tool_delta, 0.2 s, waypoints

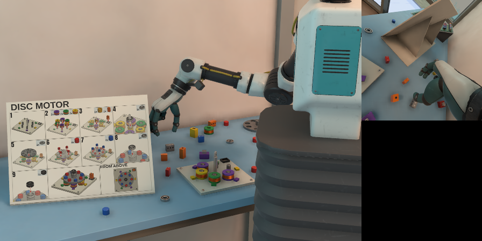R -57 681 1737, 0 100 -1, -90 0 -43, 50, tips 15 14 124, 24 79 125, 6 79 125, -10 40 66, -21 39 60. Base. Camera 781, 0 35 94, 100 1 0

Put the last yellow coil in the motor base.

R450521507500499527501t500500500i500500500r500500500l500500500 B500500500
